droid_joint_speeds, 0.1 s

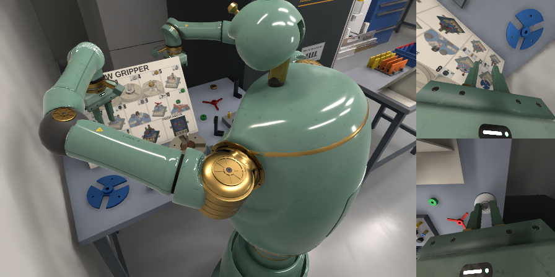R joints 109 32 -101 59 -115 107 -82, 636 -280 111, 0 0 -100, 96 -27 0, 20. L joints 116 25 -98 76 140 -113 87, 579 143 169, 0 0 -100, 0 100 0, 29. Torso joints 262. Base. Camera -62 512 685, 42 -62 -67, -83 -56 0

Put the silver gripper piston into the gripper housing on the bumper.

[0.08, 0.04, 0.10, 0.00, -0.11, 0.22, 1.61, 1.00, 0.00, 0.00, 0.00, 0.00, 0.00, 0.00, 0.01, 0.73, 0.000, 0.000, 0.000, 0.00]
